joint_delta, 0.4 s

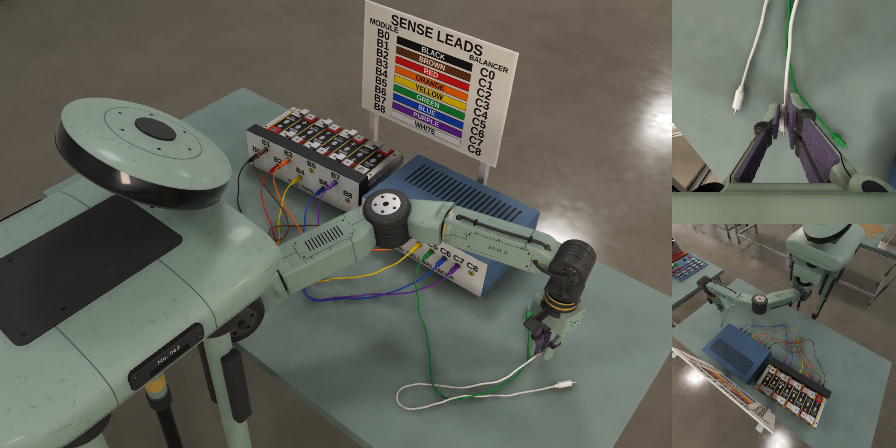R joints 16 102 90 66 -101 -95 -68, 643 -479 48, 0 0 -100, 23 97 0, 10. Torso joints 563. Base. Camera -272 -708 1138, 56 49 -67, 66 -75 0

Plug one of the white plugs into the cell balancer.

R346543466659460492419490 B500500500
